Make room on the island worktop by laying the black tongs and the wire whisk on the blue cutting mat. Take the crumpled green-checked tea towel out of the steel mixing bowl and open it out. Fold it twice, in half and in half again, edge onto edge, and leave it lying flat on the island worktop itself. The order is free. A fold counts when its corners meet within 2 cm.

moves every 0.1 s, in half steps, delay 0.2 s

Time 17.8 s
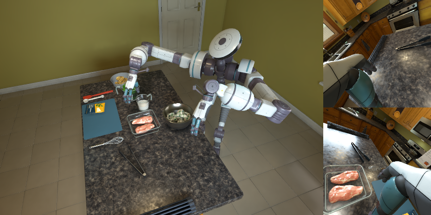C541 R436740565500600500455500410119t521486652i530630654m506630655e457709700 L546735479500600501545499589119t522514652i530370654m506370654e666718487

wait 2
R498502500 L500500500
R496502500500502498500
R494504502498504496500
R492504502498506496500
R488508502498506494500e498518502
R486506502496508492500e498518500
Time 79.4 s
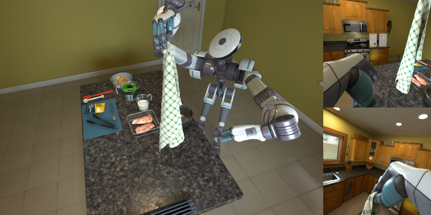C541 R497599472501582443434458438000t519549653i530562655m506560653e493656590 L569692416468581550593517531046t522475653i530409655m506409655e646697491

hold
hold
hold
hold
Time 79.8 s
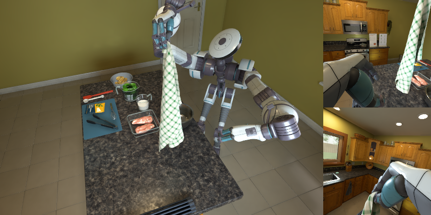C541 R497599472501582443434458438000t519549653i530562655m506560653e493656590 L569692416468581550593517531046t522475653i530409655m506409655e646697491

hold
hold
hold
hold
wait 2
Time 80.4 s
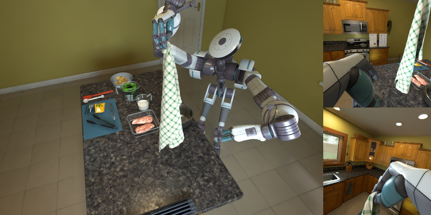C541 R497599472501582443434458438000t519549653i530562655m506560653e493656590 L569692416468581550593517531046t522475653i530409655m506409655e646697491

hold
hold
hold
hold
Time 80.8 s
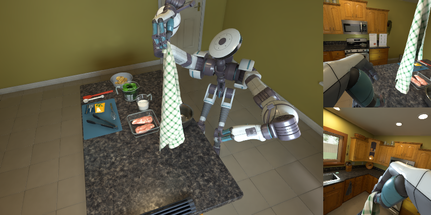C541 R497599472501582443434458438000t519549653i530562655m506560653e493656590 L569692416468581550593517531046t522475653i530409655m506409655e646697491

hold
hold
hold
hold
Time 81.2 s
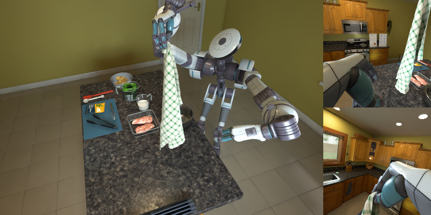C541 R497599472501582443434458438000t519549653i530562655m506560653e493656590 L569692416468581550593517531046t522475653i530409655m506409655e646697491

hold
hold
hold
hold
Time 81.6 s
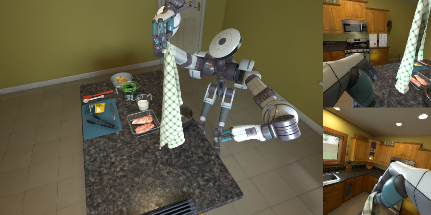C541 R497599472501582443434458438000t519549653i530562655m506560653e493656590 L569692416468581550593517531046t522475653i530409655m506409655e646697491

hold
hold
hold
hold
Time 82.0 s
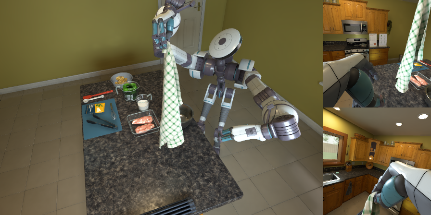C541 R497599472501582443434458438000t519549653i530562655m506560653e493656590 L569692416468581550593517531046t522475653i530409655m506409655e646697491

hold
hold
hold
hold
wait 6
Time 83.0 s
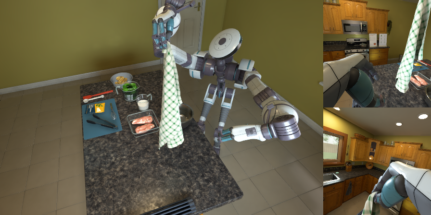C541 R497599472501582443434458438000t519549653i530562655m506560653e493656590 L569692416468581550593517531046t522475653i530409655m506409655e646697491

hold
hold
hold
hold
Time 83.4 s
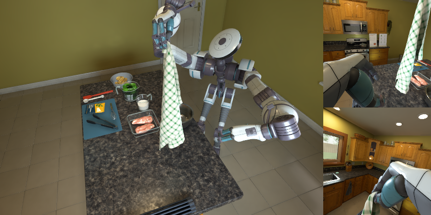C541 R497599472501582443434458438000t519549653i530562655m506560653e493656590 L569692416468581550593517531046t522475653i530409655m506409655e646697491

hold
hold
hold
hold
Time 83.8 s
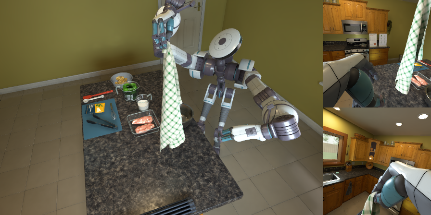C541 R497599472501582443434458438000t519549653i530562655m506560653e493656590 L569692416468581550593517531046t522475653i530409655m506409655e646697491

hold
hold
hold
hold
hold
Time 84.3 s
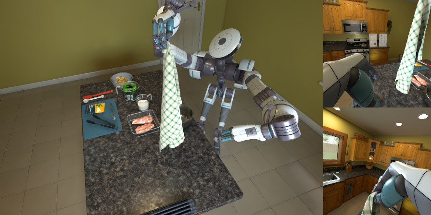C541 R497599472501582443434458438000t519549653i530562655m506560653e493656590 L569692416468581550593517531046t522475653i530409655m506409655e646697491

hold
hold
hold
hold
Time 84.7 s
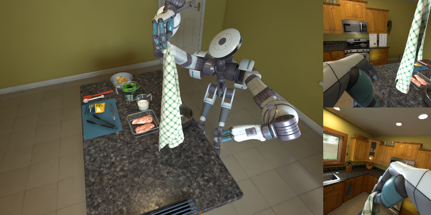C541 R497599472501582443434458438000t519549653i530562655m506560653e493656590 L569692416468581550593517531046t522475653i530409655m506409655e646697491

hold
hold
hold
hold
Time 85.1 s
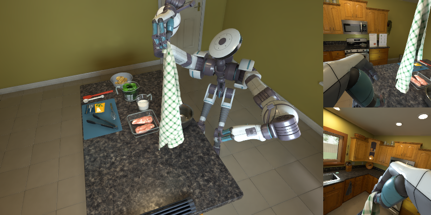C541 R497599472501582443434458438000t519549653i530562655m506560653e493656590 L569692416468581550593517531046t522475653i530409655m506409655e646697491

hold
hold
hold
hold
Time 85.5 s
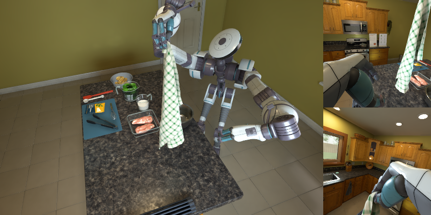C541 R497599472501582443434458438000t519549653i530562655m506560653e493656590 L569692416468581550593517531046t522475653i530409655m506409655e646697491

hold
hold
hold
hold
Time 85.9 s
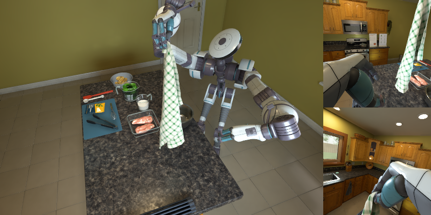C541 R497599472501582443434458438000t519549653i530562655m506560653e493656590 L569692416468581550593517531046t522475653i530409655m506409655e646697491

hold
R504518498502504500500 L508508502502498500500
R508538498502508500500 L518518504502494500500e562542482
R516562494504512500500 L530528504504490500500e588558482
R520576492504516500500 L536532508506490502500
R522588490506518500500e478530496 L542538512508488504500
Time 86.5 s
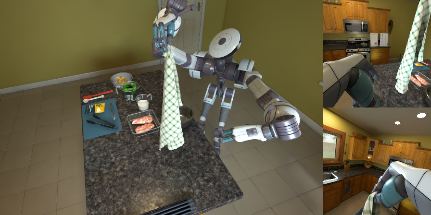C541 R499609472498583444430459442000t519549653i530562655m506560653e489660590 L573696417467580550592516536046t522475653i530409655m506409655e657704488

R518588492506520500500e482526496 L546542514508486504500
R526586492508520498500e492522490 L550546516508484504500
R536584490508518498500e500520482 L554548516508484502500
R548576484506512500500e506518476 L556552516510484502500
